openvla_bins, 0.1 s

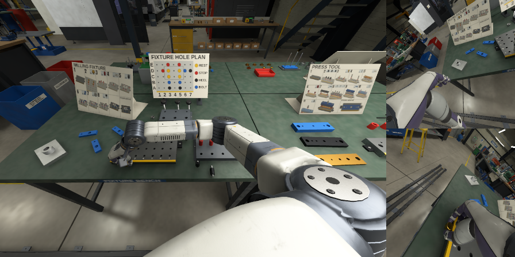R -303 160 580, 0 69 73, -100 0 0, 8, tips 15 31 125, 15 64 126, 6 44 74, -10 40 66, -22 39 59. L -579 175 220, 0 69 73, 47 64 -61, 96, tips 15 12 123, 21 -106 124, 4 -106 125, -13 -107 122, -28 -104 102. Base. Head -28 47. Camera 1416, 0 -69 -73

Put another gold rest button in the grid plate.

128 128 128 128 128 128 0 129 133 126 128 124 127 128 128 126 128 128 126 128 128 127 128 128 128 128 128 128 255 128 128 128 128 128 128 128 128 128 128 128 128 128 128 128 128 128 128 128 128
